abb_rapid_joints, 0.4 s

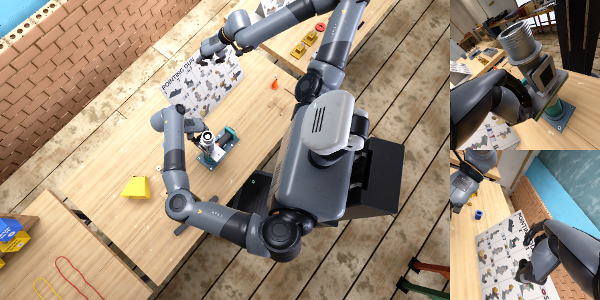R joints 40 121 -60 135 89 -23 17, 470 -370 334, 0 0 -100, 94 34 0, 16, tips 17 24 108, 26 68 109, 6 44 75, -13 40 66. L joints 72 16 -77 70 113 -78 -76, 449 -96 181, -11 12 -99, 76 65 0, 15, tips 18 -31 123, 25 -63 124, 6 -63 124, -13 -41 58. Torso joints 749. Base. Camera 229 252 1302, 8 -28 -96, -96 -28 0
T_ROB_R: MoveAbsJ [39.6,121.3,-59.8,134.5,88.6,-23.1,17.2], vmax, fine, tool0;
T_ROB_R: g_MoveTo 15.7;
T_ROB_R: Set_thumb [17.2,23.6,108.0];
T_ROB_R: Set_index [25.9,68.0,109.1];
T_ROB_R: Set_middle [5.6,43.6,74.7];
T_ROB_R: Set_ring [-13.1,40.4,66.4];
T_ROB_L: MoveAbsJ [71.6,16.0,-76.8,70.4,113.1,-78.2,-75.6], vmax, fine, tool0;
T_ROB_L: g_MoveTo 15.5;
T_ROB_L: Set_thumb [17.8,-31.3,122.9];
T_ROB_L: Set_index [25.0,-63.3,124.1];
T_ROB_L: Set_middle [5.6,-63.3,123.6];
T_ROB_L: Set_ring [-13.4,-41.5,57.9];
Set_torso [749.2];
Set_base [0.0,0.0,0.0];

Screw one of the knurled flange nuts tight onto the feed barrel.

T_ROB_R: MoveAbsJ [39.7,121.4,-59.7,134.7,88.5,-23.2,17.5], vmax, fine, tool0;
T_ROB_R: g_MoveTo 15.5;
T_ROB_R: Set_thumb [17.2,23.3,108.1];
T_ROB_R: Set_index [26.1,67.7,109.3];
T_ROB_R: Set_middle [5.6,43.6,74.8];
T_ROB_R: Set_ring [-13.3,40.0,65.9];
T_ROB_L: MoveAbsJ [72.6,12.4,-76.6,66.0,112.8,-83.7,-81.8], vmax, fine, tool0;
T_ROB_L: g_MoveTo 18.1;
T_ROB_L: Set_thumb [17.6,-29.6,123.0];
T_ROB_L: Set_index [25.0,-65.4,124.3];
T_ROB_L: Set_middle [5.6,-64.4,123.4];
T_ROB_L: Set_ring [-13.4,-40.6,58.6];
Set_base [-0.1,0.0,0.0];
